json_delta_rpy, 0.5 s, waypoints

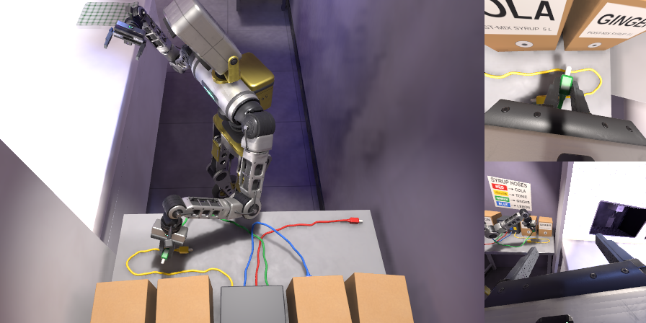R 297 -349 417, 65 76 -7, 72 -59 37, 110. L 508 345 125, 43 23 -87, 68 -72 15, 21. Base. Camera 493 794 1272, -30 -45 -84, -84 54 1

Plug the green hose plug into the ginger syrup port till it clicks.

{"right": {"position": {"x": 0.0, "y": -0.1, "z": -0.1}}, "left": {"position": {"x": 102.9, "y": -25.5, "z": -46.0}, "rotation": {"roll": -5.3, "pitch": -1.0, "yaw": 14.0}, "grip": 0.00}, "base": {"forward": 0.0, "left": -0.1, "turn_left": 0.0}}
